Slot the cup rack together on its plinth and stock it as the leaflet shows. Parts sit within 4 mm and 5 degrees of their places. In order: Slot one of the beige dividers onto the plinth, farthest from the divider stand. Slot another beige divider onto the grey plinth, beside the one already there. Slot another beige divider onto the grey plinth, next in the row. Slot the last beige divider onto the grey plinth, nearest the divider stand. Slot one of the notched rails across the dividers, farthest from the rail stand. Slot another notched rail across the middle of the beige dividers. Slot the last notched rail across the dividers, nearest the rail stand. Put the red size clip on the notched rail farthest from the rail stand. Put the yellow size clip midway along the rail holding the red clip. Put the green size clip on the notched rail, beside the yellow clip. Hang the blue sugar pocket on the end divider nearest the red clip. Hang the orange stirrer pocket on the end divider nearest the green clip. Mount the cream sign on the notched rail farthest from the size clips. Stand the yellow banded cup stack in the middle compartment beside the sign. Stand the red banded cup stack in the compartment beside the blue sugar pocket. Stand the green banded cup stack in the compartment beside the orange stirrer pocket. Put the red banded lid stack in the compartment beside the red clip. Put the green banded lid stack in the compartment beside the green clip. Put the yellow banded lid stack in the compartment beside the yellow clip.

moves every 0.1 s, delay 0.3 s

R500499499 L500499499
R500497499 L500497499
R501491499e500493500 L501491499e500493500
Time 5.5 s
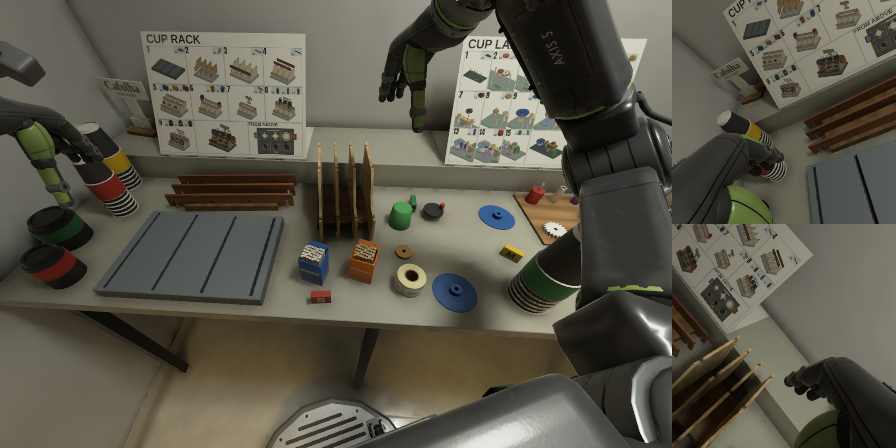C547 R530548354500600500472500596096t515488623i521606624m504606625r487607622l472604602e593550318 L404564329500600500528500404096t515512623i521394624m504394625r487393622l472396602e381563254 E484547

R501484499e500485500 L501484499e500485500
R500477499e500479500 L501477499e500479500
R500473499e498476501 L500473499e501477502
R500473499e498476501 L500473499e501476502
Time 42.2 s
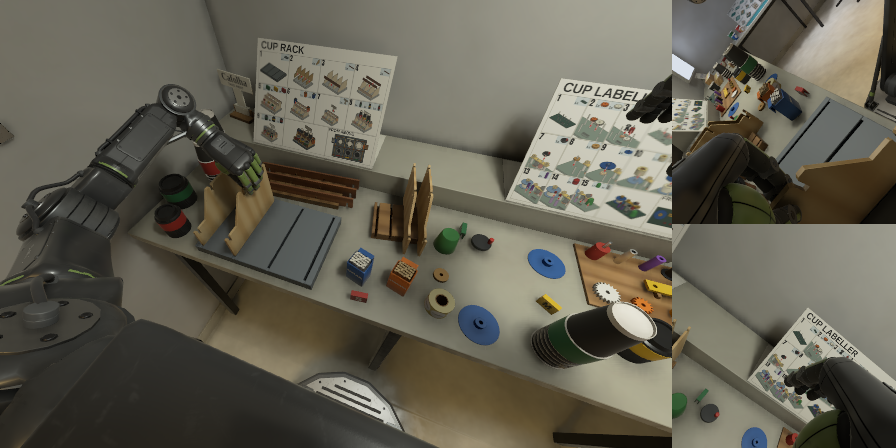C552 R599546315500600500534500594096t515488623i521606624m504606625r487607622l472604602e629548249 L448616365517598507415511552000t516460624i521445625m506447625r487450621l473450609e403580306 E520552

hold
L500499499
L500500499
hold
L500501499
L501502499
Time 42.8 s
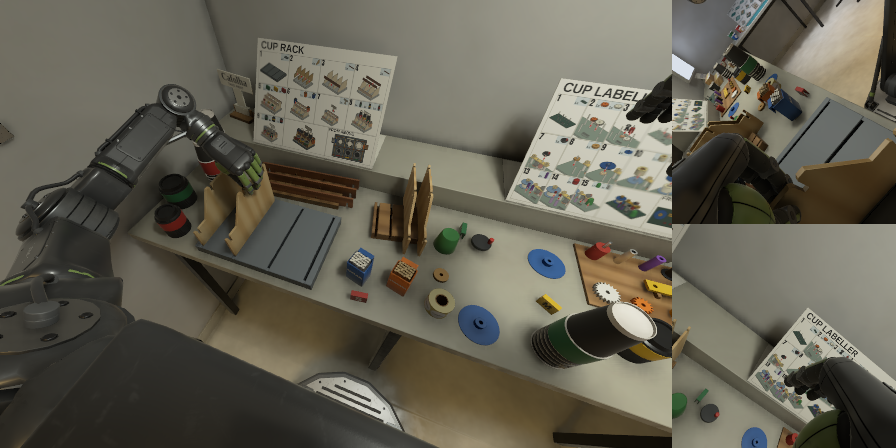C552 R599546315500600500534500594096t515488623i521606624m504606625r487607622l472604602e629548249 L448616365517598507415511552000t516460624i521445625m504447625r487449621l473450609e403580306 E520552

L501502498
L501501498
L500500499
hold
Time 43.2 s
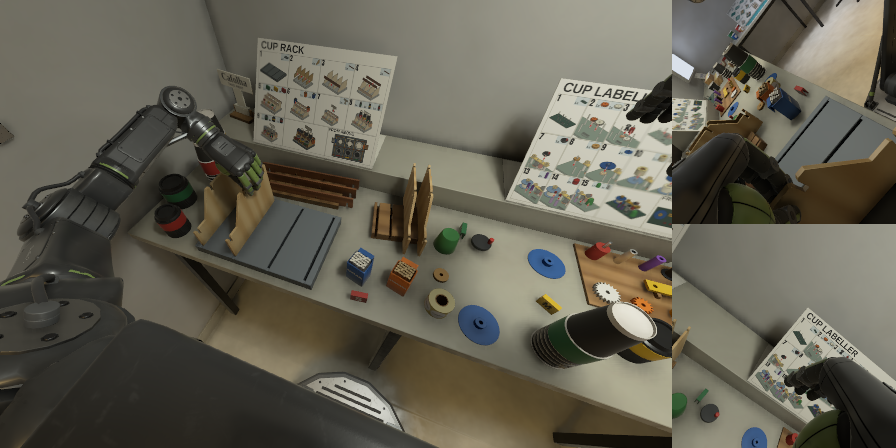C552 R599546315500600500534500594096t515488623i521606624m504606625r487607622l472604602e629548249 L448617365517598507415511552000t516460624i521445625m504447625r487450621l473450609e404580306 E520552

hold
hold
L501499499
L500501499
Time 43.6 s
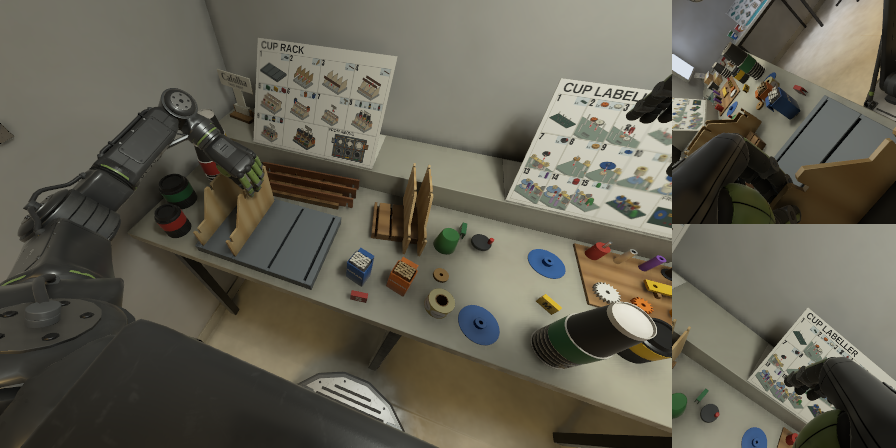C552 R599546315500600500534500594096t515488623i521606624m504606625r487607622l472604602e629548249 L448618365517598507415511552000t516460624i521445625m504447625r487450621l473450609e404580306 E520552

L500503498t494467482i498525487
L500503498
L500502499500499500500
L500502499
hold
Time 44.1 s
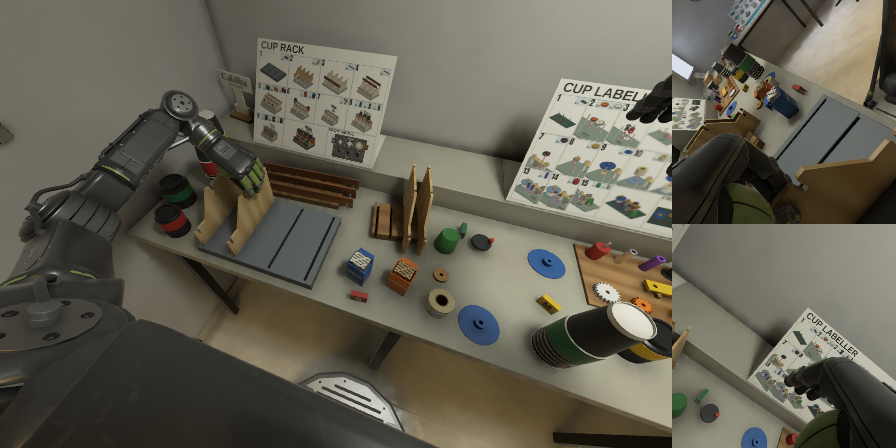C552 R599546315500600500534500594096t515488623i521606624m504606625r487607622l472604602e629548249 L448619365517598507415511552000t515460624i521445625m504447625r487450621l473450609e404581306 E520552

hold
hold
Lt496474488i499519491m501507497r501504498
Lt498491497i500507498m500502499r500501499
Lt500501500i498499500m500499500r500499500l500499500
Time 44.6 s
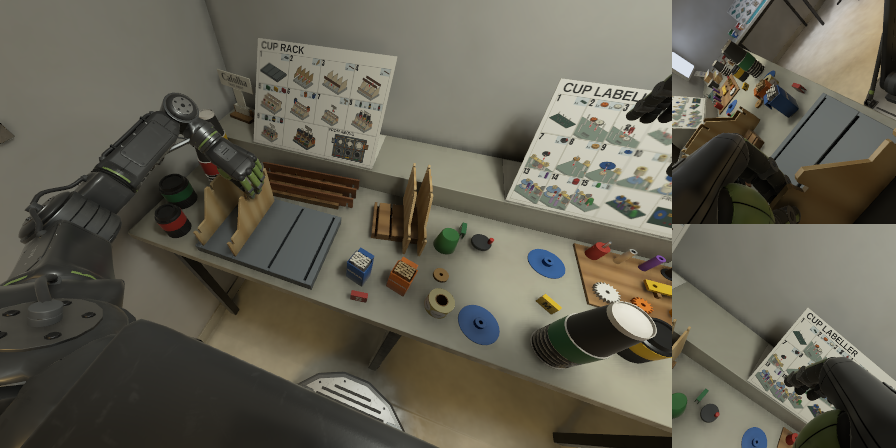C552 R599546315500600500534500594096t515488623i521606624m504606625r487607622l472604602e629548249 L448620365517598507415511551000t515460624i520445625m504447625r487449621l473450609e404581306 E520552

Lt499502500i495497500m500496500r500496500l500496500
Lt499504500i498496500m500495500r500495500l500494500
Lt499510500i499490499m500489500r500490500l499486500
L500499499i500492499m500491500r500490500l500489500
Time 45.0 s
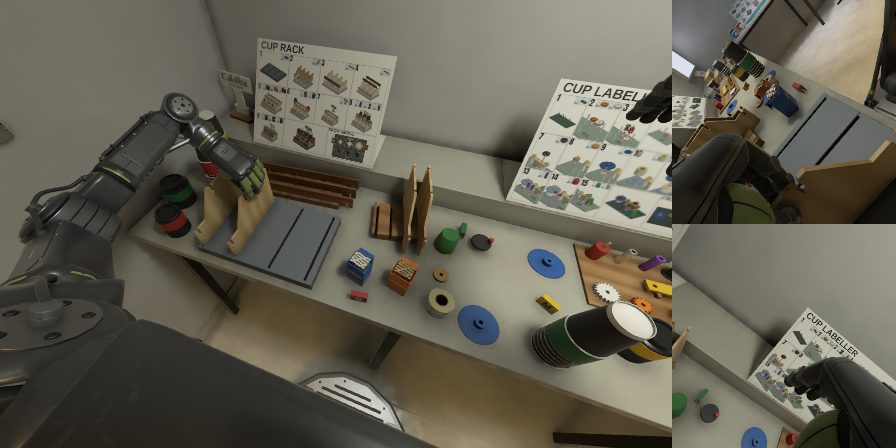C552 R599546315500600500534500594096t515488623i521606624m504606625r487607622l472604602e629548249 L448620365517598507415511551002t516462624i522444626m504446625r487449621l473450609e403581306 E520552

Lt500505500i501496500r500491501
Lm500499500l500495500
Ll500497500
hold
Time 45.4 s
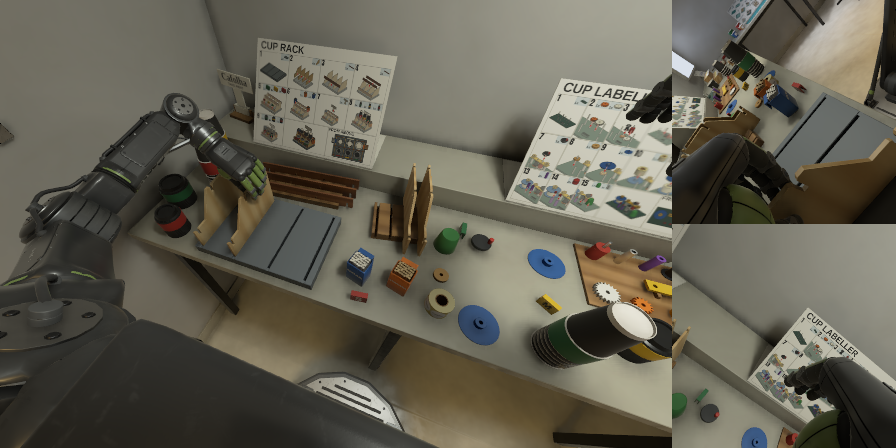C552 R599546315500600500534500594096t515488623i521606624m504606625r487607622l472604602e629548249 L448621365517598507415511551016t515468624i520437625m504438625r487441621l472440609e404581306 E520552

hold
L500495498
L500491498e498495502
L501484498
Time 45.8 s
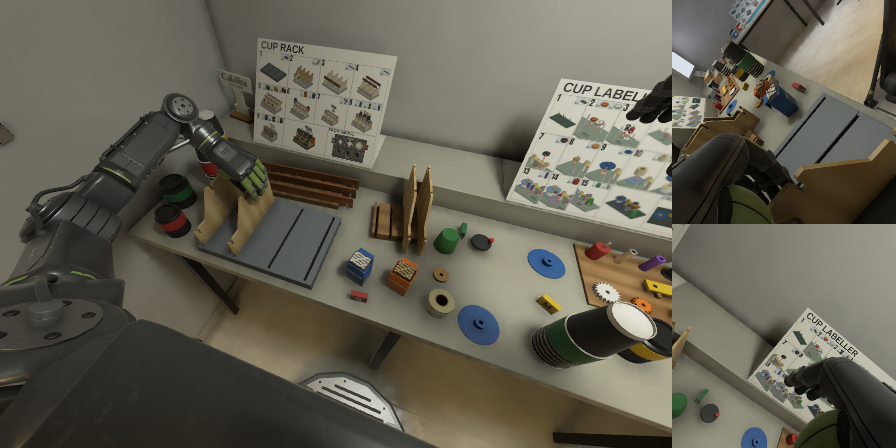C552 R599546315500600500534500594096t515488623i521606624m504606625r487607622l472604602e629548249 L448621365517598507415511551021t515471624i521435626m504435625r487435622l473433609e404581306 E520552

L502478498
L504475499
L508475500
L519480500499499500500
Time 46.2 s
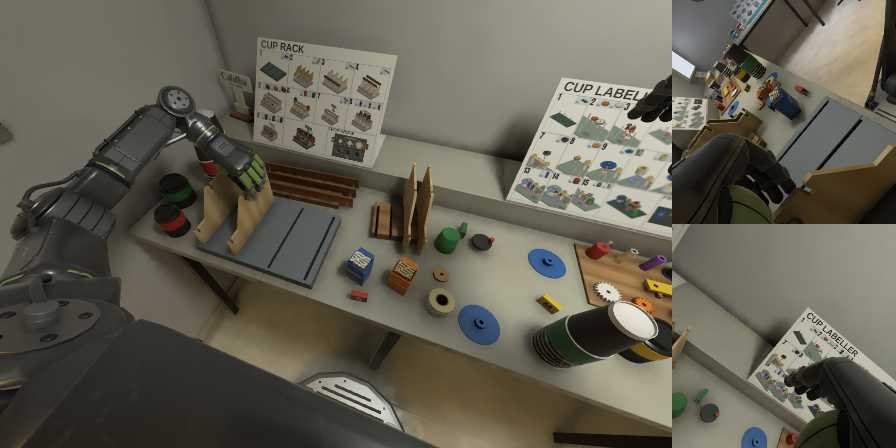C552 R599546315500600500534500594096t515488623i521606624m504606625r487607622l472604602e629548249 L448617364517598507415511551021t515471624i521435626m504435625r487435622l473433609e403579306 E520552

L532486501
L542493500500498500500
L547496500500498500500
L549497500500498500500
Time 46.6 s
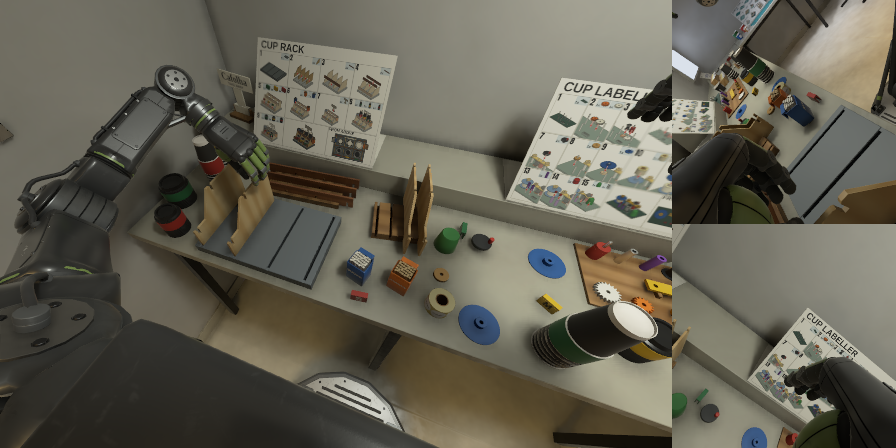C552 R599546315500600500534500594096t515488623i521606624m504606625r487607622l472604602e629548249 L454607365517598506414511551021t515471624i521435626m504435625r487435622l473433609e404577308 E520552

L549497501500498500500e524503514
L548497501500497499500
L548497501500497499500
L548498500
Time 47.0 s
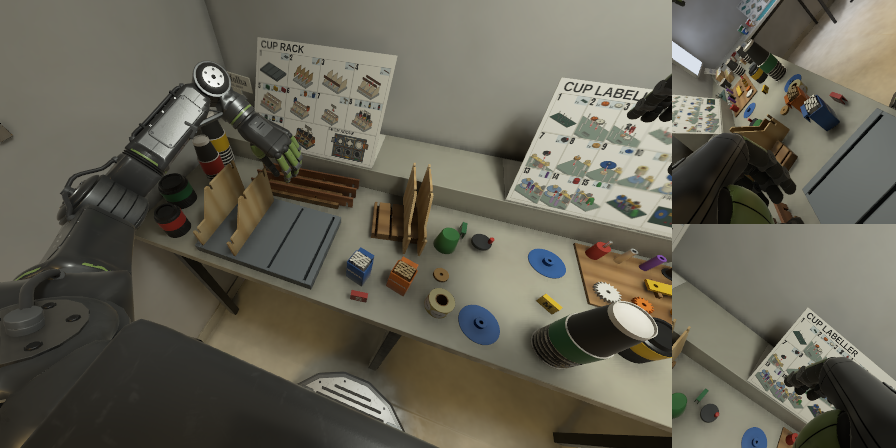C552 R599546315500600500534500594096t515488623i521606624m504606625r487607622l472604602e629548249 L473606366516598506413511548021t515471624i521435626m504435625r487435622l473433609e412580314 E520552

L548498500500498500500
L547498501500497500500
L547498501500497500500
L546497500500498499500
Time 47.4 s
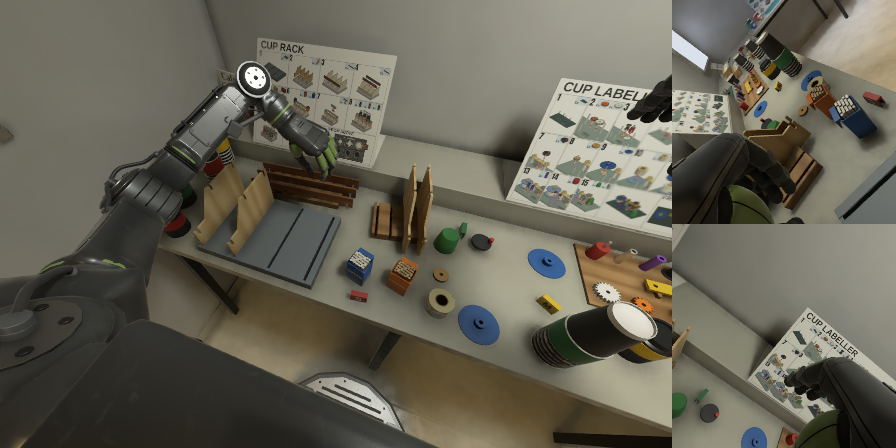C552 R599546315500600500534500594096t515488623i521606624m504606625r487607622l472604602e629548249 L494605367516598506412512545021t515471624i521435626m504435625r487435622l473433609e424581319 E520552

L546498500500498499500
L547497501500497500500
L548496501
L548496501501498500500e539488506
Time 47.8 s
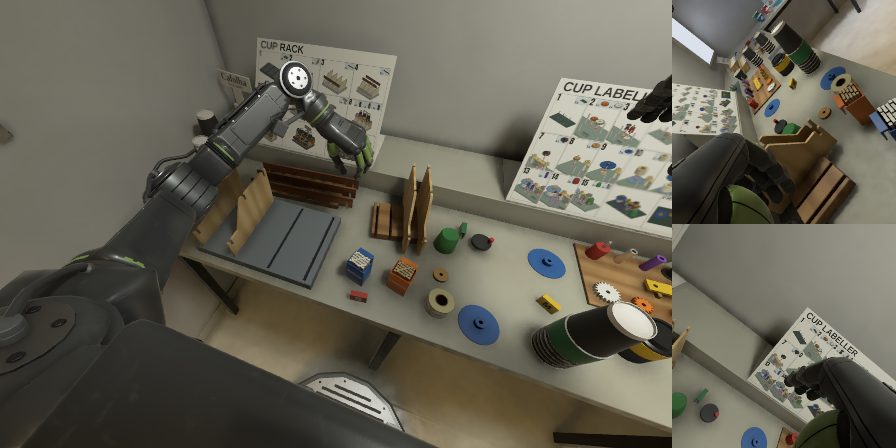C552 R599546315500600500534500594096t515488623i521606624m504606625r487607622l472604602e629548249 L514605367516599506410512542021t515471624i521435626m504435625r487435622l473433609e438581324 E520552

L547497501501497499500
L544497501500497499500
L540499501
L532504500501499500500
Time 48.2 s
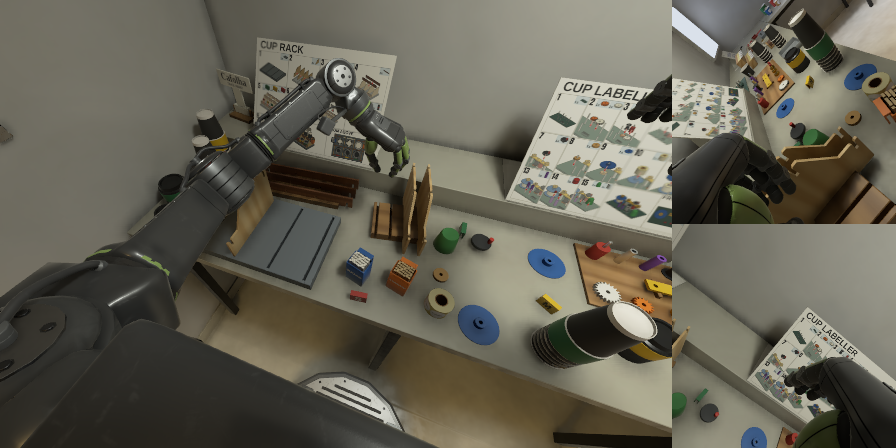C552 R599546315500600500534500594096t515488623i521606624m504606625r487607622l472604602e628548249 L535604368515599506408511539021t515471624i521435626m504435625r487435622l473433609e454578327 E520552

L523508499501498500500
L512513499
L504517499
L499515500
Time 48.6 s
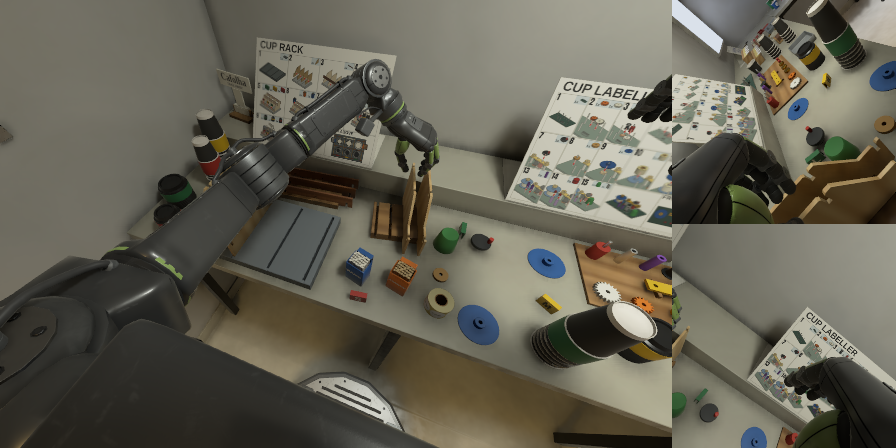C552 R599546315500600500534500594096t515488623i521606624m504606625r487607622l472604602e628548249 L551605369515599507407512536021t515471624i521435626m504435625r487435622l473433609e469574327 E520552

L499509500
L499503499
hold
L498499499
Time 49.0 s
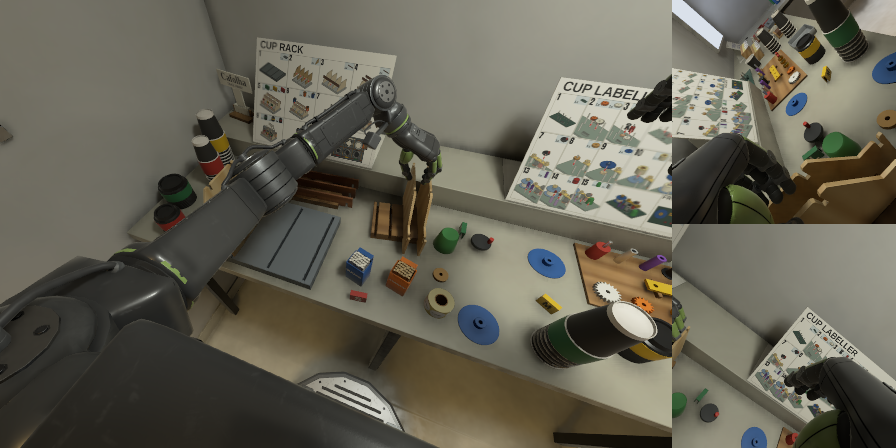C552 R599546315500600500534500594096t515488623i521606624m504606625r487607622l472604602e628548249 L553612369515599507407512535021t515471624i521435626m504435625r487435622l473433609e473576325 E520552

hold
Lt500496500i500504500m500504500r501504500l500504500
L498501499t501490498i500506499m500502500
L499504498t500496500i500504500m500503500
L499508498t501490497i499506498m500503499
